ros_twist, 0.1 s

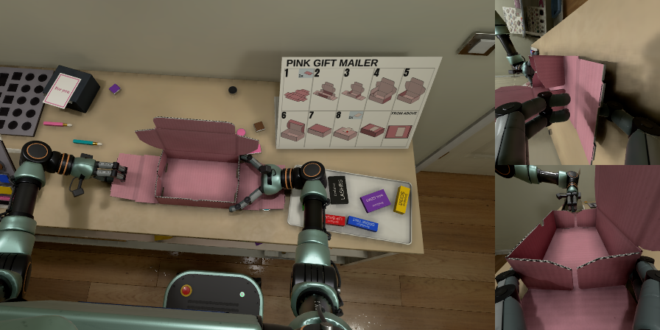R 467 -79 36, 0 95 -31, 100 0 -1, 126, tips 0 -86 139, 12 78 143, -12 78 143. L 452 243 40, -1 -83 -55, -1 55 -83, 25, tips 0 25 131, 12 -17 128, -12 -17 128. Base. Camera 165 -139 1004, 34 2 -94, 7 -100 0

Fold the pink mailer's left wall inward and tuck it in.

right_twist: {linear: {x: 0.000, y: 0.000, z: 0.000}, angular: {x: 0.00, y: 0.00, z: 0.00}}
right_gripper: {position: 0.126}
right_thumb: {thumb_x: 0.000, thumb_y: 0.000, thumb_z: 0.000}
right_index: {index_x: 0.000, index_y: 0.000, index_z: 0.000}
right_middle: {middle_x: 0.000, middle_y: 0.000, middle_z: 0.000}
left_twist: {linear: {x: 0.005, y: -0.001, z: 0.003}, angular: {x: 0.00, y: 0.00, z: 0.00}}
left_gripper: {position: 0.005}
left_thumb: {thumb_x: 0.000, thumb_y: -0.034, thumb_z: -0.033}
left_index: {index_x: 0.000, index_y: 0.041, index_z: -0.007}
left_middle: {middle_x: 0.000, middle_y: 0.041, middle_z: -0.007}
cmd_vel: {linear: {x: 0.000, y: 0.000}, angular: {z: 0.00}}
